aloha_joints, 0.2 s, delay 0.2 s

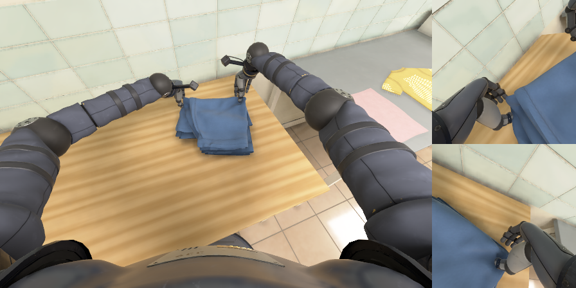R joints 73 7 -74 33 -113 63 -158, 717 -101 876, -29 6 -95, 95 10 -29, 36, tips 15 21 125, 21 72 125, 4 72 125, -13 73 122, -27 75 109. L joints 65 31 -79 77 35 -54 60, 691 149 873, 10 -5 -99, -99 -1 -10, 31, tips 15 -24 124, 21 -70 126, 4 -69 125, -13 -70 121, -28 -72 109. Torso joints 720. Base. Head 0 57. Camera 120 0 1418, 54 0 -84, 0 -100 0
[1.131, 0.538, -1.373, 1.340, 0.614, -0.940, 1.046, 0.32, 0.015, -0.024, 0.124, 0.021, -0.070, 0.126, 0.004, -0.069, 0.125, -0.013, -0.070, 0.121, -0.028, -0.072, 0.109, 1.283, 0.124, -1.290, 0.572, -1.981, 1.098, -2.762, 0.37, 0.015, 0.021, 0.125, 0.021, 0.072, 0.125, 0.004, 0.072, 0.125, -0.013, 0.073, 0.122, -0.027, 0.075, 0.109, 0.720, 0.000, 0.000, 0.000, -0.001, 1.001]

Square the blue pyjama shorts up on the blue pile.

[1.173, 0.573, -1.391, 1.357, 0.685, -0.946, 1.012, 0.32, 0.015, -0.023, 0.125, 0.021, -0.070, 0.126, 0.004, -0.069, 0.125, -0.013, -0.070, 0.121, -0.028, -0.072, 0.109, 1.279, 0.231, -1.313, 0.802, -2.036, 1.093, -2.627, 0.37, 0.015, 0.021, 0.125, 0.021, 0.072, 0.125, 0.004, 0.072, 0.125, -0.013, 0.072, 0.122, -0.028, 0.075, 0.110, 0.719, 0.000, 0.000, 0.000, -0.001, 1.001]
